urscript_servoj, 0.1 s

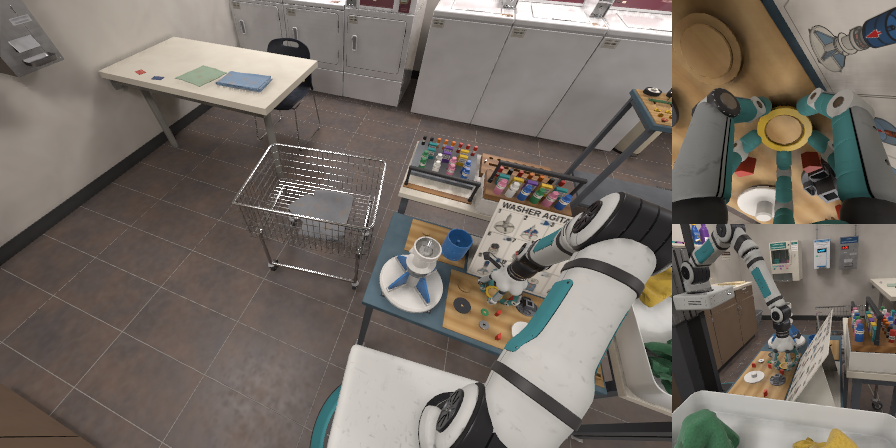R joints 25 57 95 0 28 71, 554 -226 741, 0 0 -100, -10 -100 0, 53, tips 0 -34 147, 33 -10 146, 21 28 146, -20 28 147, -32 -10 146. Torso joints 705. Base. Camera 15 207 1645, 59 17 -79, 28 -96 0
servoj([0.4314, 0.9937, 1.6585, 0.0034, 0.4859, 1.2350])
rq_move(170)
set_thumb([0.000, -0.034, 0.147])
set_index([0.033, -0.010, 0.146])
set_middle([0.021, 0.028, 0.146])
set_ring([-0.020, 0.028, 0.147])
set_little([-0.032, -0.010, 0.146])
set_torso([0.705])
set_base([0.000, 0.000, 0.0000])

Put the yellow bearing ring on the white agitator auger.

rq_move(194)
set_thumb([0.000, -0.027, 0.144])
set_index([0.025, -0.008, 0.144])
set_middle([0.015, 0.021, 0.144])
set_ring([-0.015, 0.021, 0.144])
set_little([-0.024, -0.008, 0.144])
set_base([0.000, 0.000, 0.0003])
